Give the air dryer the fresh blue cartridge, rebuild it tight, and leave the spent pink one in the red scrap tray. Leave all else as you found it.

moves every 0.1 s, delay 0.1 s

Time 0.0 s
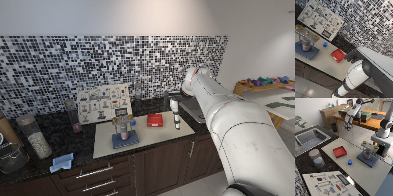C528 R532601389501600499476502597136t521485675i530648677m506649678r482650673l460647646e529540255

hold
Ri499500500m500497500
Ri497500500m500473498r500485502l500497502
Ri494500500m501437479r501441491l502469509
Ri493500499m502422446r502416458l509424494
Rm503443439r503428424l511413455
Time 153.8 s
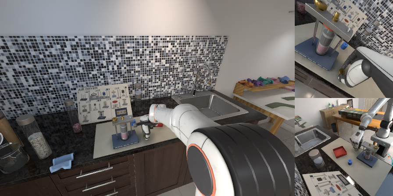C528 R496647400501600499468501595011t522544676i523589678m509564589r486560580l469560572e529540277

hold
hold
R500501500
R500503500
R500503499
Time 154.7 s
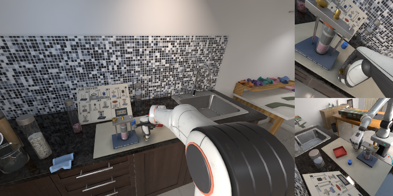C528 R496649400501600499468501595011t522544676i523589678m509564589r486560580l469560572e528540278

hold
R501501499
R501502499
hold
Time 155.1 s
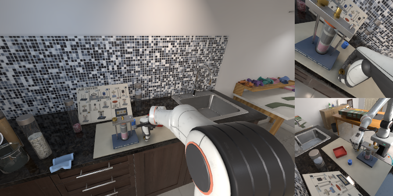C528 R496650400501600499468501595011t522544676i523589678m509564589r486560580l469560572e528540279

R501499499
hold
hold
R500499500
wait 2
Rt502514496i501487496r500501500
Rt501505499i500495499
Rt500499500i500501500r500499500
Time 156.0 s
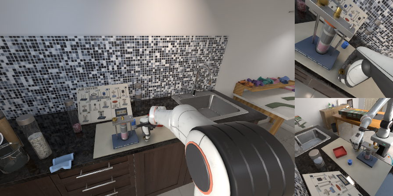C528 R496650400501600499467501595011t522544676i522589678m509564589r486560580l469560572e528540279

Rt500499500r500499500
Rt500498500i501502500
Rt500498500i500502500
Rt500494500i500505500m500499502r500500501l500499501
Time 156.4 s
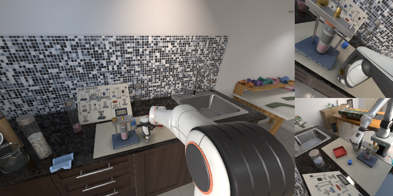C528 R496650400501600499468501595015t522542677i523592678m509564589r486560580l469560572e528540279

Rt500493500i499506500m500497505r500500505l501498505
Rt500495500m500496508r500499505l500498504
Rm500498511r500498510l501498508
Rm500500509l500499505
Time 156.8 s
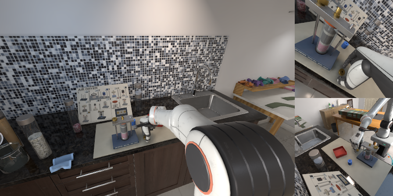C528 R496650400501600499468501595022t522535677i522598678m509560597r486558586l469557577e528540279

R500497499r499499506l500500504
R500494499m500500503r499500503l500500502
Rm499501503r500500503l500500502
Rr500500502
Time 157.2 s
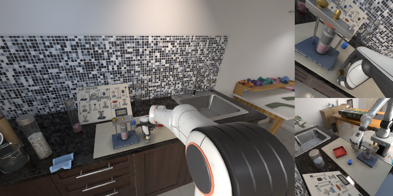C528 R496648400501600499467501595023t521535677i522598678m509561603r486557592l469557582e529540278

Rl501499502
R501499499
Rm500500501
R501496500
R500491500500501500500
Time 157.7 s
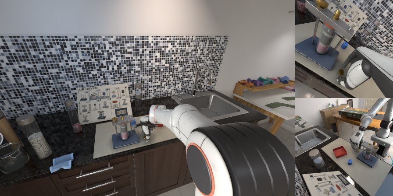C528 R496648400501600499468501595023t521535677i522598678m509561605r486557594l470556584e529540278

R500483500
R500475499500501499500
R501467499500502499500
R501460500500502500500
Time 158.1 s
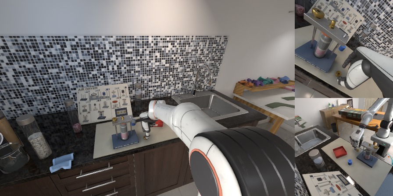C528 R496640400502600499469501595023t521535677i522598678m509561605r486557594l470556584e529540275

R500456500499502500500
R500455499499502500500
R500456499500502500500
R500456500500502500500
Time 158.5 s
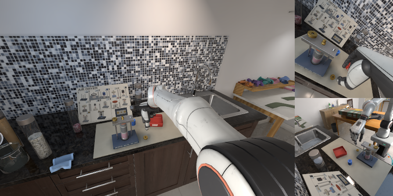C528 R496618400501600499473501596023t521535677i522598678m509561605r486557594l470556584e530540269

R499455500499502499500
R498456499499503499500
R491463498499508500500
R484471497499513500500
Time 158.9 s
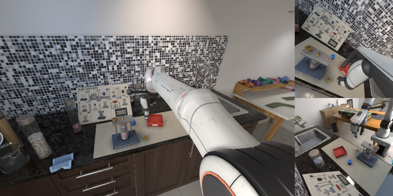C528 R494600400501600499480502598023t521535677i522598678m509561605r486557594l470556584e530540268

R478484497499516500500
R474494496500517499500
R474500496500517499500
R474500496500517500500
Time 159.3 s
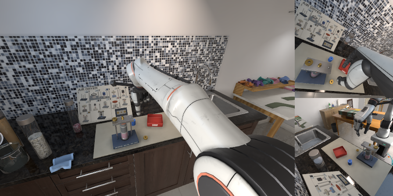C528 R485596399501600498503502600023t521535677i522598678m509561605r486557594l470556584e529540269

R474500496500517500500
R474501495499517500500
R474501495499517500500
R475501496500517499500
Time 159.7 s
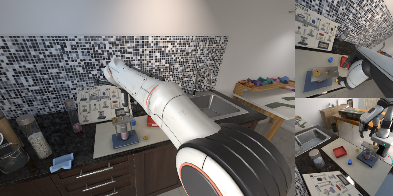C528 R474596397500600498530502595023t521535677i522598678m509561605r486557594l470556584e525540275

R475501496500517499500
R475501496499517500500
R475501496498517500500
R475501496498517500500
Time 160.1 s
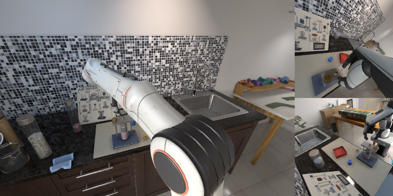C528 R462595395500600499557501582023t521535677i522598678m509561605r486557594l470556584e513544286

R477502496499516500500
R480504496499514500500
R486511497499510500500
R492517498499505500500
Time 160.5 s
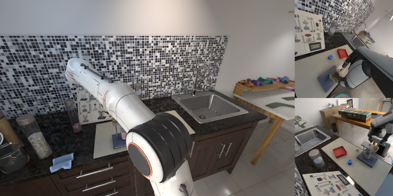C528 R453598394499600499574501568023t522535677i522598678m509561605r486557594l470556584e503549294

R498515499
R501509499499500500500
R501504499
hold
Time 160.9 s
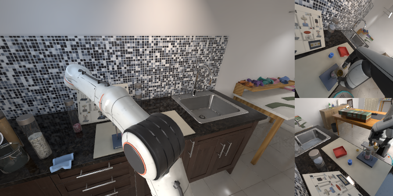C528 R452603394500600498575502566023t521535677i522598678m509561605r486557594l470556584e502549294

hold
R502499499
hold
hold
R502499499
R503499499
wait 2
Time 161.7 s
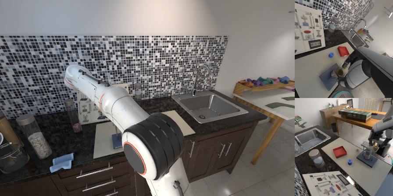C527 R452598393499600498574502567023t521535677i522598678m509561605r486557594l470556584e503544294

hold
Rt500502500i500498500
R501500499t500508499i500493499m500500498r500500498l500500499
R501501499t500503499i500497499m500501500r500499500l500500501
R501503499t499499500i499500500r500500501
R501505499t500496501m500500501r500500501
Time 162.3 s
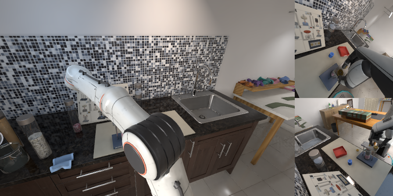C528 R452603394499600498575502567016t522540676i522594677m509562604r486557593l470555584e503549294

R502505499m500500501
R502503499
R502502499
hold
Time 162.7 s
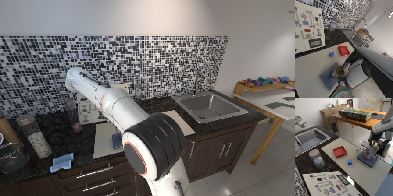C527 R452601393499600498574502567021t521536677i521597678m509562605r486557594l470556585e503544293

hold
hold
Rt500506500i500496500
Rt500507500i500494500
hold
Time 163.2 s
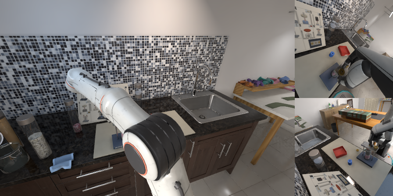C528 R452606394499600498575502567016t522541677i522594678m509562605r486557594l470556585e503549294

Rt500505500i500494500
Rt500505500i501494500
Rt500503499i500496499l500500499
Rt501514495i502486495m500500497r500500497l501500497
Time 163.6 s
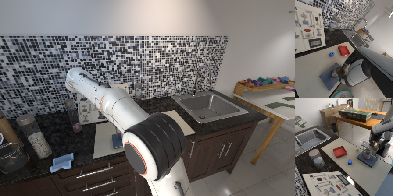C528 R452606394499600498575502567011t522543678i522591679m509562605r486557594l470556585e503549294

Rt502525491i504475491m500499495r500500496l501500496
R501499499500499500500t503531489i505470489r500500496l501501496
R501499499500496500500m500500495r500500496l501501496
R501499499500492500500m500500495r500500496l501501496
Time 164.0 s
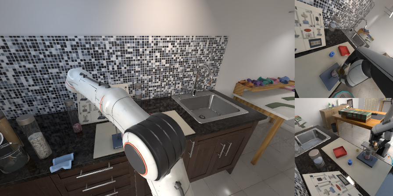C528 R452606394500600498574502567008t521545676i522589678m509561601r486557590l470556581e503549294

R501498499500491501500r500501496
R501498499500492501500m500500496r500501496l500501497
Rm500500496r500501496l500501497
R501498499501499500500
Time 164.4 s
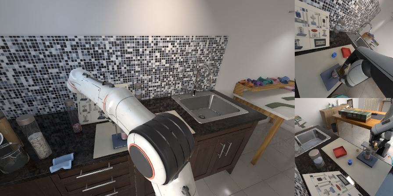C528 R452606394500600497565502576009t521545676i522589678m509562595r486558584l470558576e506547291

Rm500500496r500501496l500501497
hold
R501499499500499500500i505470489m500501497r499502498l500501498
R501499499500495500500
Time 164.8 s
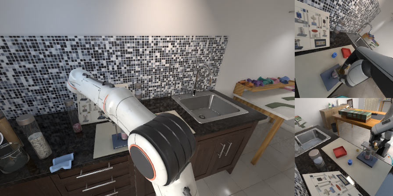C528 R452606394500600498565502576009t521546676i522589678m509562591r486559581l469559573e506547291

R501498499500492500500m500502498r499502499
R501498499500491501500
R501498499501492501500
hold
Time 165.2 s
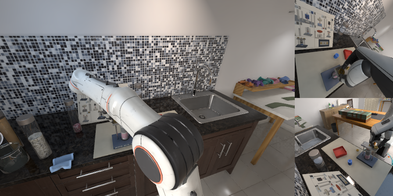C528 R452606394500600497555502584010t521546676i522589678m509564589r486560580l469559573e509545288

R501499499500499500500
hold
hold
R501498499500496500500
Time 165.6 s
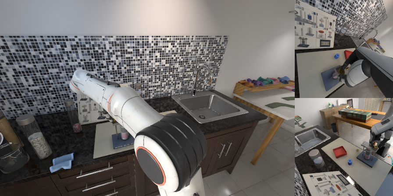C528 R452606394500600497554502584010t521546676i522589678m509564589r486560580l469559573e509545288

R501499499500492500500
R501499499501491501500
R501498499501491501500
Rt505529490r500501499
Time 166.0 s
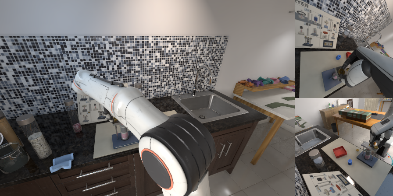C528 R452606394500600498544502590010t521546676i522589678m509564589r486560580l469559573e512544286

R501499499500498500500
hold
hold
R501499500500497500500t505527491i504472490
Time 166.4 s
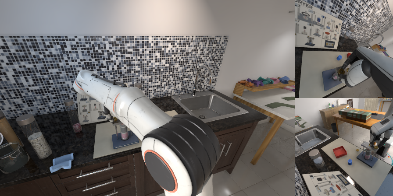C528 R452606394501600498541502591010t521546676i522589678m509564589r486561580l469559572e513544285

R501499500500492500500t504524492i503475491
R501499499500484501500t504522493i503478493
R501499499501477501500t503521493i503479493
R501499499501472501500t503520494i503480494
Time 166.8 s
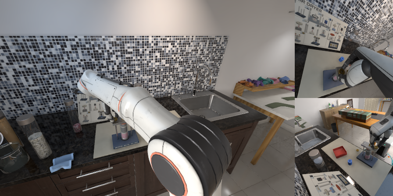C528 R452606394501600497524502597010t522545676i522589678m509564589r486561580l469559572e515543283

R501499499500469501500t503519494i503481494
R500499499500467501500t503518495
R500499499500468501500t502517495i503482494
R501499499500470502500
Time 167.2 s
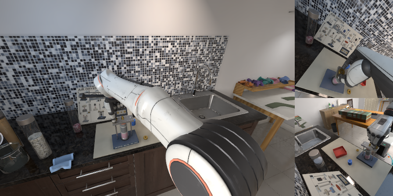C528 R452606394503600498476503597010t522545676i522590678m509564589r486561580l469559572e522541278

R501499499500471502500i503482495
R501499499500472502500
R500499499500473502500
R500499499500472501500
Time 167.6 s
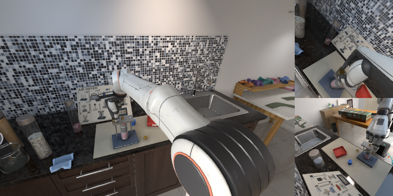C528 R451606394503600500433503574010t522545676i522589678m509564589r486561580l469559572e524541280

R500499499500471501500
R500499499499471501500
R500499499499472501500
R500500499499474501500
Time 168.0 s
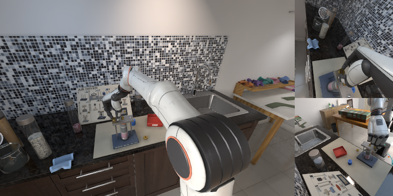C528 R451606393503600501407502538010t522545676i522589678m509564589r486561580l469559572e522543289

R500500498499481501500
R500500498499489501500
R500500498499495500500
hold
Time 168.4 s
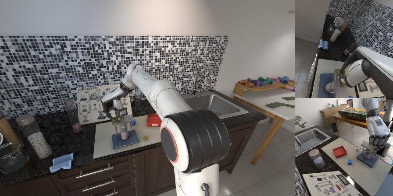C528 R451606393502600502402501519010t522545676i522589678m509564589r486561580l469559572e521545294

R500500498499500500500i502484495
Rt502517495
R501499499500500500500
hold
hold
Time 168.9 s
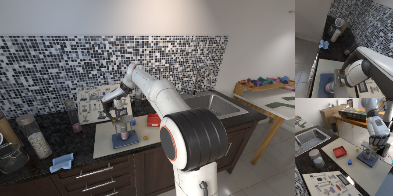C528 R451606393502600501402502518010t522545676i522589678m509564589r486561580l469559572e520545295

hold
R501499499500500500500
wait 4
Rt501509498i501492498
Rt500499500i500499500
Ri500501500
Rt500499500i500502500
Rt500499500i500502500
Rt500498500i500503500
Rt500494500i500505500m500498506r500500504l500499502
Ri500504500m500499506r500499506l501497508
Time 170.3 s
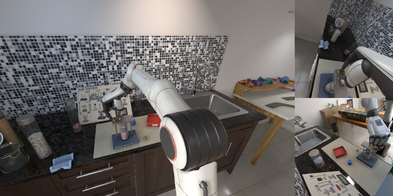C528 R451606393502600501402502518017t522540677i522594678m509563590r486561580l469559573e520545295

Rm500498511r500495507l500499506
Rt500499500m499500507r500497508l500499503
R501499499500502500500m499501506r500500505l500500502
R500500498500507500500m500500503r500501505l500500503
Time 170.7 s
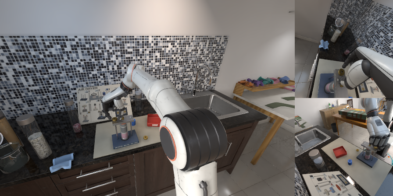C528 R451606394502600501402502519022t522536677i522597678m509562600r486557590l469557579e520545295

R500500498500514500500m500500503r500500503l501500502
R501499498500522500500m500500503l501500502
R501498498500527500500m500500503r500499502l501500502
R501498499501529500500m500500503r500500501
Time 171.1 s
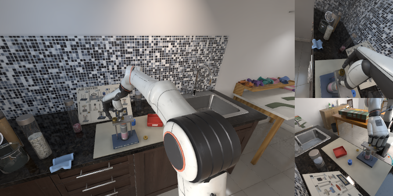C528 R451606393502600499412503548021t522536677i522597678m509562604r486557593l470557582e522542287

R501498499501529500500l500499502
R501498499501529500500
R501498499502528499500
R501498499502527499500l501499501
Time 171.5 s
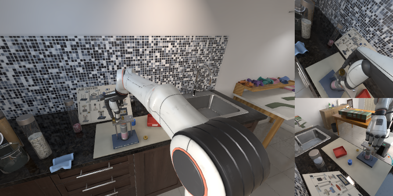C528 R451606394502600498437503578021t522536677i522597678m509562605r486557594l469556584e524541280

R500499499501528499500
R500499499501528499500
R501499499501530499500
R501499499500533499500
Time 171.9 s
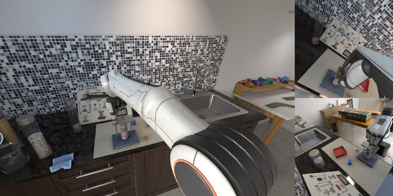C528 R452606394501600498476502597021t522536677i522597678m509562605r486557594l470555585e523541277

R500499500500536499500
R500499500500538498500
R501499500500538498500
R501500500500538498500
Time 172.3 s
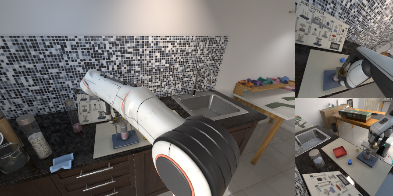C528 R452606394499600498531502595021t522536677i522597678m509562605r486557594l470555585e517542282

R501500499499537498500
R500501499499533499500
R500501499499527499500
R501500499499518499500
